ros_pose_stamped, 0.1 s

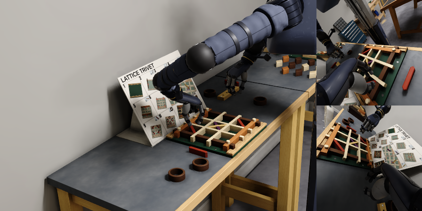R 271 -148 88, 4 3 -100, 72 69 5, 18, tips 15 30 124, 23 64 125, 7 64 125, -10 40 66, -21 39 59. L 390 193 88, -5 -4 -100, 77 63 -6, 18, tips 15 -30 124, 24 -64 125, 6 -64 125, -10 -40 66, -21 -39 60. Base. Camera -2 1783 866, 29 -87 -39, -95 -29 -6
right_pose: {position: {x: 0.2714, y: -0.1479, z: 0.0879}, orientation: {x: 0.394, y: 0.919, z: 0.020, w: 0.014}}
right_gripper: {position: 0.0183}
right_thumb: {thumb_x: 0.0147, thumb_y: 0.0305, thumb_z: 0.1238}
right_index: {index_x: 0.0233, index_y: 0.0638, index_z: 0.1254}
right_middle: {middle_x: 0.0067, middle_y: 0.0638, middle_z: 0.1254}
right_ring: {ring_x: -0.0101, ring_y: 0.0402, ring_z: 0.0660}
right_little: {little_x: -0.0212, little_y: 0.0387, little_z: 0.0594}
left_pose: {position: {x: 0.3896, y: 0.1926, z: 0.0876}, orientation: {x: -0.428, y: -0.903, z: 0.028, w: 0.014}}
left_gripper: {position: 0.0184}
left_thumb: {thumb_x: 0.0149, thumb_y: -0.0302, thumb_z: 0.1243}
left_index: {index_x: 0.0239, index_y: -0.0635, index_z: 0.1250}
left_middle: {middle_x: 0.0063, middle_y: -0.0636, middle_z: 0.1251}
left_ring: {ring_x: -0.0102, ring_y: -0.0401, ring_z: 0.0662}
left_little: {little_x: -0.0215, little_y: -0.0390, little_z: 0.0596}
base: {forward: 0.0000, left: 0.0000, turn_left: 0.000}

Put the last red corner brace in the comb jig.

right_pose: {position: {x: 0.2797, y: -0.1902, z: 0.0876}, orientation: {x: 0.364, y: 0.931, z: 0.022, w: 0.011}}
right_gripper: {position: 0.0185}
right_thumb: {thumb_x: 0.0148, thumb_y: 0.0306, thumb_z: 0.1239}
right_middle: {middle_x: 0.0067, middle_y: 0.0639, middle_z: 0.1254}
right_ring: {ring_x: -0.0102, ring_y: 0.0404, ring_z: 0.0659}
right_little: {little_x: -0.0207, little_y: 0.0386, little_z: 0.0595}
left_pose: {position: {x: 0.3842, y: 0.2092, z: 0.0876}, orientation: {x: -0.389, y: -0.921, z: 0.028, w: 0.012}}
left_gripper: {position: 0.0182}
left_thumb: {thumb_x: 0.0150, thumb_y: -0.0305, thumb_z: 0.1243}
left_index: {index_x: 0.0240, index_y: -0.0630, index_z: 0.1251}
left_middle: {middle_x: 0.0063, middle_y: -0.0631, middle_z: 0.1251}
left_ring: {ring_x: -0.0102, ring_y: -0.0405, ring_z: 0.0660}
left_little: {little_x: -0.0213, little_y: -0.0390, little_z: 0.0596}
base: {forward: 0.0002, left: -0.0001, turn_left: 0.000}
